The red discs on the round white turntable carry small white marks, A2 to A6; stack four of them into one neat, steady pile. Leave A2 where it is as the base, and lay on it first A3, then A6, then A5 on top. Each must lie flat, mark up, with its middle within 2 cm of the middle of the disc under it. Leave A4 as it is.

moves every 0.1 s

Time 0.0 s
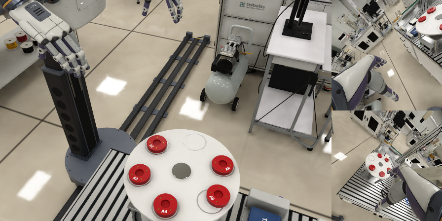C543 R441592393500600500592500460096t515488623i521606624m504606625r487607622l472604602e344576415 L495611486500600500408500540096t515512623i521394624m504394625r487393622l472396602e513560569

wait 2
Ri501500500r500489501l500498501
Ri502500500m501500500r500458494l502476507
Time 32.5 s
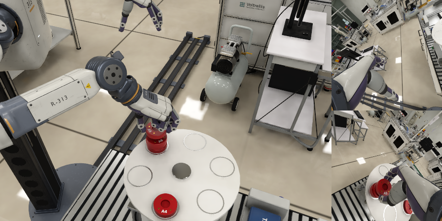C543 R493639385500600500600500509050t515512624i524577625m507577625r489542556l478542551e404592331 L479611467500600500400500491096t515512623i521394624m504394625r487393622l472396602e455560548

R500507500
R500507499
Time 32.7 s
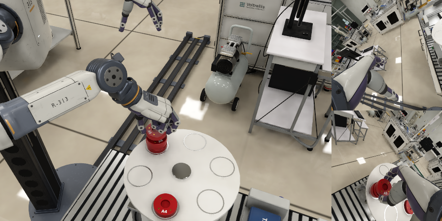C543 R493641385500600500600500509050t515512624i524577625m507577625r489542556l478542551e404593331 L479611467500600500400500491096t515512623i521394624m504394625r487393622l472396602e455560548

R500506499
R500504499
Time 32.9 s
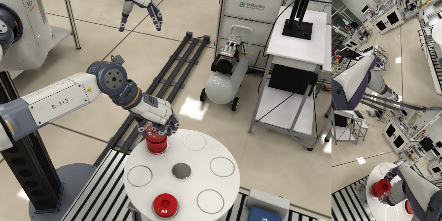C543 R493642385500600500600500509050t515512624i524577625m507577625r489542556l478542551e404592331 L479611467500600500400500491096t515512623i521394624m504394625r487393622l472396602e455560548

hold
R500501500
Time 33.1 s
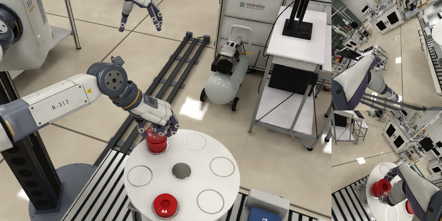C543 R494643385500600500600500509050t515512624i524577625m507577625r490542556l478542551e404593331 L479611467500600500400500491096t515512623i521394624m504394625r487393622l472396602e455560548

hold
hold
Rt500515498i500492499r500501500
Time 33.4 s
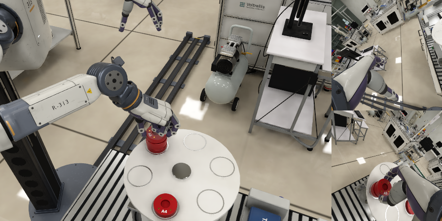C543 R493643385500600500600500509050t515512624i524577625m507577625r490542556l478542551e404593331 L479611467500600500400500491096t515512623i521394624m504394625r487393622l472396602e455560548

Rt500508500i500496500m500496500
Rt501500500i499500500m500499500r500499500
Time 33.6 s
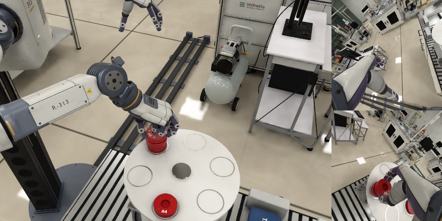C543 R493643385500600500600500509050t515512624i524577625m507577626r490543556l478542551e404593331 L479611467500600500400500491096t515512623i521394624m504394625r487393622l472396602e455560548

Rt500498500i499502500m500502500r500499500
Rt500496500i500504500m500504500
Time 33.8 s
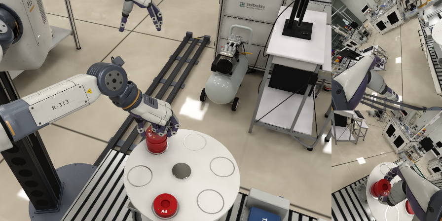C543 R493643385500600500600500509053t515510624i523579625m507578626r490542556l478542551e404593331 L479611467500600500400500491096t515512623i521394624m504394625r487393622l472396602e455560548

Rt500491500i500512500m500513500r500499502l500499501
Rt500489500i500513500m500514500r500498503l500498504
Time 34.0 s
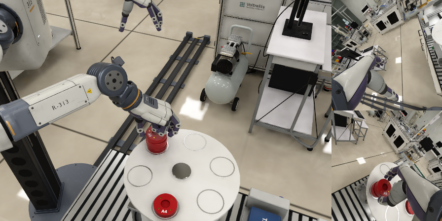C543 R493643385500600500600500509065t515505625i524585626m507585626r490541557l478541552e404593331 L479611467500600500400500491096t515512623i521394624m504394625r487393622l472396602e455560548

Rt500494500m500510500r500499506l500499503
Ri500504500l501499505
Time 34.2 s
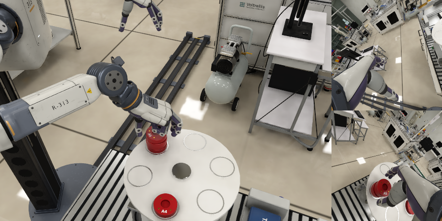C543 R493643385500600500600500509076t515501625i523591625m507592626r490540561l478540554e404593331 L479611467500600500400500491096t515512623i521394624m504394625r487393622l472396602e455560548

Rr500500503l501499504
Rr500500502l501499504
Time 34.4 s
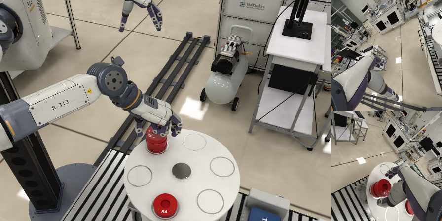C543 R493643385500600500600500509076t515501625i523592626m507592626r490540563l478539557e404593331 L479611467500600500400500491096t515512623i521394624m504394625r487393622l472396602e455560548

Rr500500502
Rr500500502l500500502
Rr500500502
R500499500t500493500i500507500m500507500r500500502
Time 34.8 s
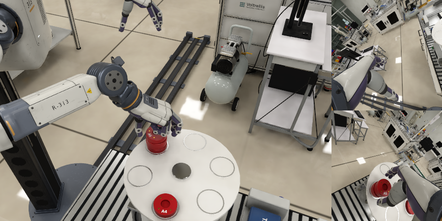C543 R493643385500600500600500509076t515501625i523592626m507592626r490540565l478539559e404593331 L479611467500600500400500491096t515512623i521394624m504394625r487393622l472396602e455560548

R499494500t500486499i500511500m500514500
R499487499
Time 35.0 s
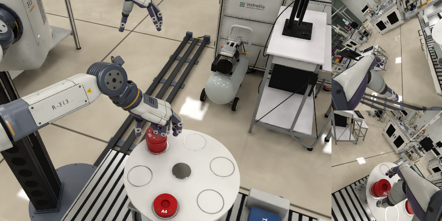C543 R493642385500600500600500509089t515495625i524599626m507599626r490540566l478539560e404592331 L479611467500600500400500491096t515512623i521394624m504394625r487393622l472396602e455560548

R497479499i500507498
R495474500i500503499
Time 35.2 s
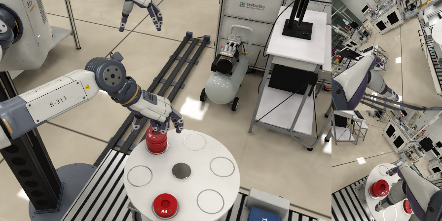C543 R493638385500600500600500509096t515488623i524603625m507605626r490540566l478539560e403592331 L479611467500600500400500491096t515512623i521394624m504394625r487393622l472396602e455560548

R493469500
R491466499i500501500
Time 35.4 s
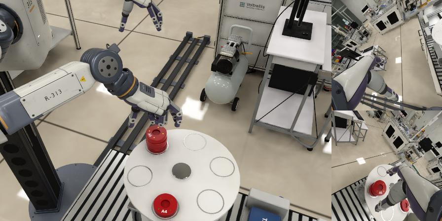C543 R492632385500600500600500509096t515488623i524606624m507606626r490540566l478539560e402591331 L479611467500600500400500491096t515512623i521394624m504394625r487393622l472396602e455560548

R488464499
R484464499
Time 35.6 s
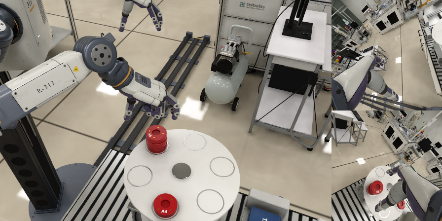C543 R489625385500600500600500509096t515488623i524606624m507606626r490540566l478539560e401589330 L479611467500600500400500491096t515512623i521394624m504394625r487393622l472396602e455560548

R481466498
R479470497
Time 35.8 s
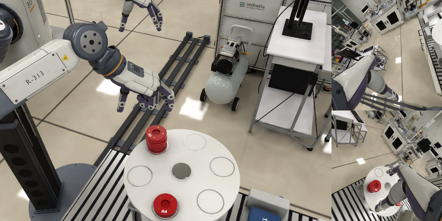C543 R486618384500600500600500509096t515488623i524606624m507606626r490540566l478539560e398587330 L479611467500600500400500491096t515512623i521394624m504394625r487393622l472396602e455560548

R479474497e485493499
R480479498e486497499
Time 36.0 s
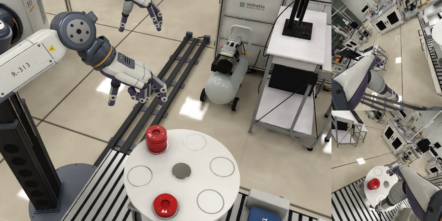C543 R481612384500600500600500509096t515488623i524606624m507606626r490540566l478539560e395585330 L479611467500600500400500491096t515512623i521394624m504394625r487393622l472396602e455560548

R484483499e489497500
R487488499
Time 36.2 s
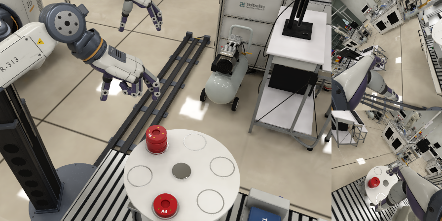C543 R478608383501600500600499509096t515488623i524606624m507606626r490540566l478539560e392585330 L479611467500600500400500491096t515512623i521394624m504394625r487393622l472396602e455560548

R493494500
hold
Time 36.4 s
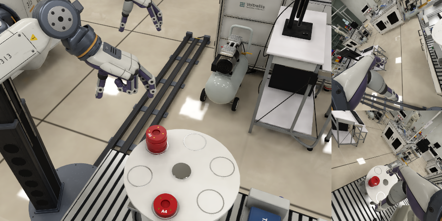C543 R476607383500600500600500509096t515488623i524606624m507606626r490540566l478539560e391584330 L479611467500600500400500491096t515512623i521394624m504394625r487393622l472396602e455560548

hold
hold
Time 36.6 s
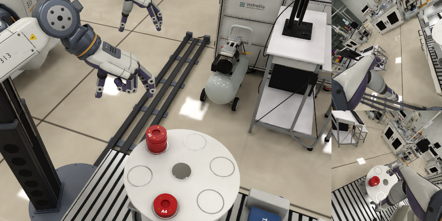C543 R476607383500600500600500509096t515488623i524606624m507606626r490540566l478539560e391584330 L479611467500600500400500490096t515512623i521394624m504394625r487393622l472396602e455560548

R500500499
hold
